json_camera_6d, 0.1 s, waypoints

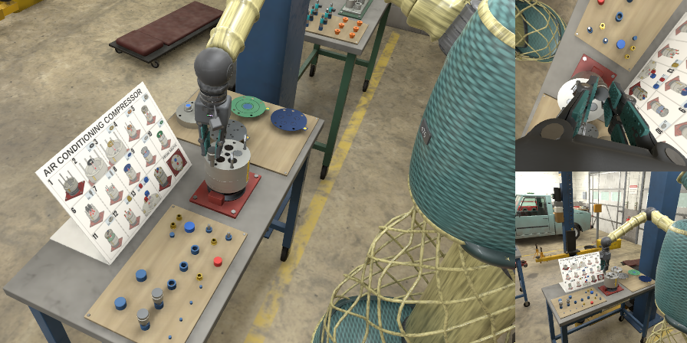R -117 -66 1174, -8 73 68, -99 -16 5, 22. Camera 991, 7 -72 -69
{"arm": {"position": [-0.117, -0.066, 1.174], "rotation": [-0.142, 0.669, -0.730, -0.987, -0.156, 0.049], "gripper": 0.022}}

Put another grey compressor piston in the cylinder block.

{"arm": {"position": [-0.072, -0.090, 1.199], "rotation": [-0.028, 0.686, -0.727, -0.997, -0.072, -0.030], "gripper": 0.000}}
